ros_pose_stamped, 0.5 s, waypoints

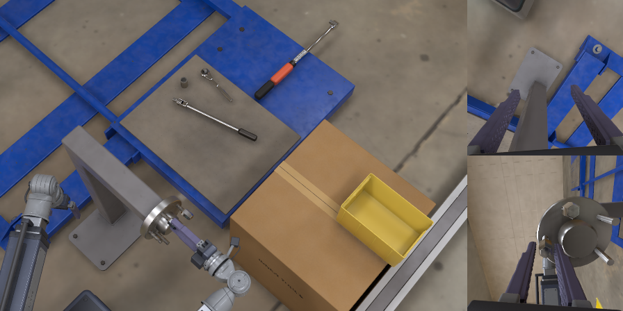R 552 52 668, 1 100 0, -17 0 -99, 28. L 386 412 429, 0 0 -100, -58 81 0, 80. Camera 238 -427 2318, 32 28 -91, 67 -74 1
right_pose: {position: {x: 0.5519, y: 0.0522, z: 0.6680}, orientation: {x: -0.704, y: 0.062, z: 0.057, w: 0.706}}
right_gripper: {position: 0.0279}
left_pose: {position: {x: 0.3861, y: 0.4123, z: 0.4293}, orientation: {x: 0.307, y: -0.952, z: -0.001, w: 0.001}}
left_gripper: {position: 0.0800}

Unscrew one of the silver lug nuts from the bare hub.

right_pose: {position: {x: 0.5522, y: 0.0523, z: 0.6680}, orientation: {x: -0.651, y: 0.278, z: 0.273, w: 0.652}}
left_pose: {position: {x: 0.3862, y: 0.4121, z: 0.4288}, orientation: {x: 0.307, y: -0.952, z: -0.001, w: 0.001}}
